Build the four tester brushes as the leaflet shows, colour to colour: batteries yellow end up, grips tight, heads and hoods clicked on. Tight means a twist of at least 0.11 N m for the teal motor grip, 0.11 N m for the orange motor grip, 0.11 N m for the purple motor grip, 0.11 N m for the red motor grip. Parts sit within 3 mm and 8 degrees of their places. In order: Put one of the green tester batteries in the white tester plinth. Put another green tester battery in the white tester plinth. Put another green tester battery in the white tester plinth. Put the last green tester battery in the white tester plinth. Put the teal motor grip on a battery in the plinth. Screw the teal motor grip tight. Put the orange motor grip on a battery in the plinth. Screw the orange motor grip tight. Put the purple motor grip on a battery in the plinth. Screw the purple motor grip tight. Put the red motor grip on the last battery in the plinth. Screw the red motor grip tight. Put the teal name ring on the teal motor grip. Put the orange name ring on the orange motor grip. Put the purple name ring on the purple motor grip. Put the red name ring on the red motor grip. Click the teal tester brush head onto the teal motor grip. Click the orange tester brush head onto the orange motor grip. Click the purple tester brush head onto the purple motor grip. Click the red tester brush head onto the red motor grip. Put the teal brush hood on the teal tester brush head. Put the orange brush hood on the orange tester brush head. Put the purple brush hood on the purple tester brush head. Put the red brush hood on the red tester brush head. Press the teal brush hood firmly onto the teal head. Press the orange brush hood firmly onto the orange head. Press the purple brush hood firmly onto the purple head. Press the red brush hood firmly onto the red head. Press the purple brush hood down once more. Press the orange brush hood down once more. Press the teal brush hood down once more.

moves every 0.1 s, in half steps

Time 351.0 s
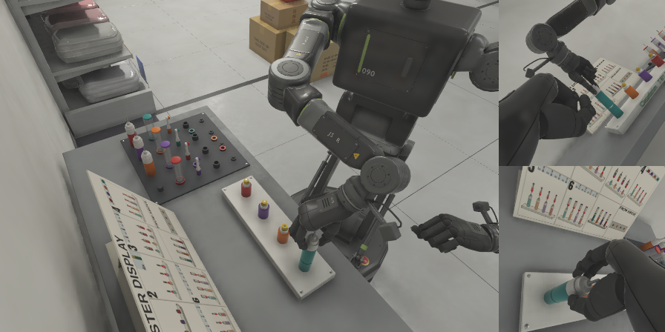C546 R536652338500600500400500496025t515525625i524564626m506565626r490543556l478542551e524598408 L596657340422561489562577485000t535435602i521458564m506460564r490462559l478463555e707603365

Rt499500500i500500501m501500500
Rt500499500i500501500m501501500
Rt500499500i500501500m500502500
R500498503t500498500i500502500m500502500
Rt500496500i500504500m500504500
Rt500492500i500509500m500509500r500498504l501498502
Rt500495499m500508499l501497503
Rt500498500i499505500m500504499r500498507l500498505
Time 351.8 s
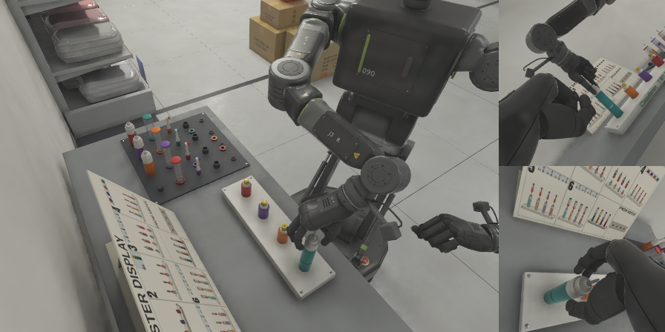C546 R536652338500600500400500496041t515518625i524573626m507575626r490542559l479540553e524598408 L596657340422561489562577485000t535435602i521458564m506460564r490462559l478463555e707603365

Rr500500504
Rr500500504l501499503
Rl501500502
R500498503500492500500r500500502
R500498503500480500500r500500502l500500501
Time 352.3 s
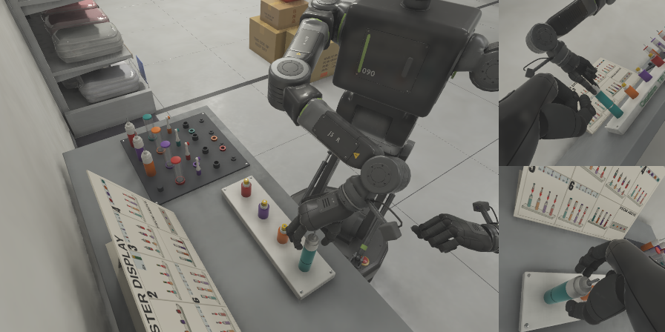C546 R536652338500600500400500494042t515518625i523575626m507575625r490541564l479539558e523598408 L596657340422561489562577485000t535435602i521458564m506460564r490462559l478463555e707603365

R498498501500466500500l500500501
R500498503500454500500r500499501l500500501
R498498501500436500500e445488527
R498498501500414500500e429484540
R500498503500402500500e424486549
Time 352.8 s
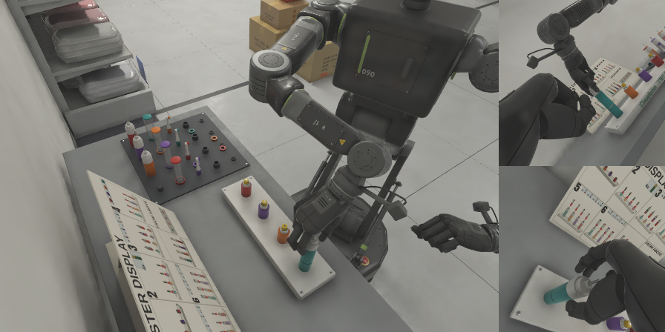C546 R536652337499600500416499446042t515518625i523575626m507575625r490540566l479539559e511596414 L596657340422561489562577485000t535435602i521458564m506460564r490462559l478463555e707603365

R501496504499398498500e429492555
R500498503500398497500e436496555
R500496503499396498500e445498550
R500498503499404498500e460500540
R500496500499412498500e476492527
